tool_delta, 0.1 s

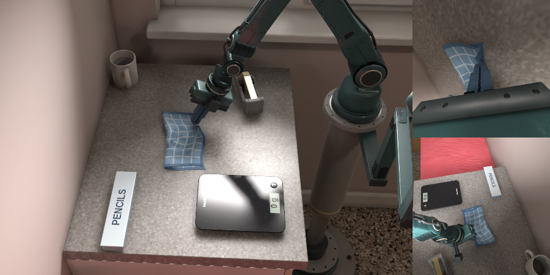R -32 1023 995, -45 89 -5, 88 46 11, 2. Camera 1909, 0 74 67, 100 0 0

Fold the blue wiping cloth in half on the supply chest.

R500501501501500500498
